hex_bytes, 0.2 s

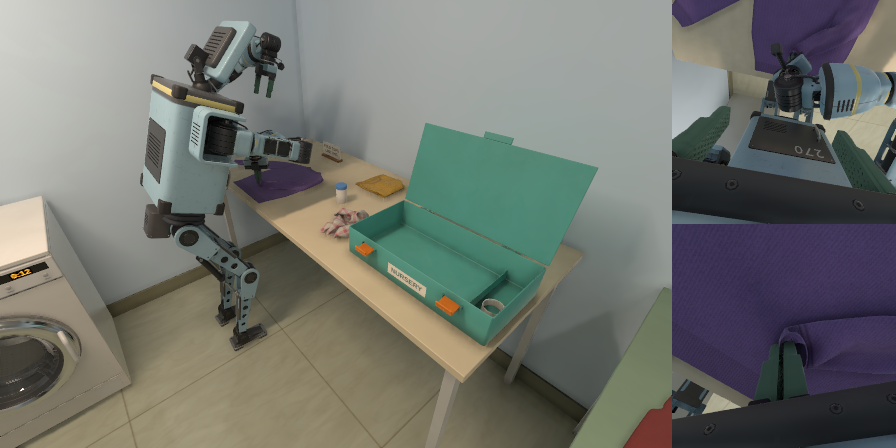R -404 718 1515, 0 100 0, 100 0 0, 2. L -343 312 1586, -27 94 -21, 61 0 -79, 110. Base. Camera 1547, -1 55 84, 100 2 0

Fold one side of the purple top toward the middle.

81A766828800800800FD4800800800800800800000800800800
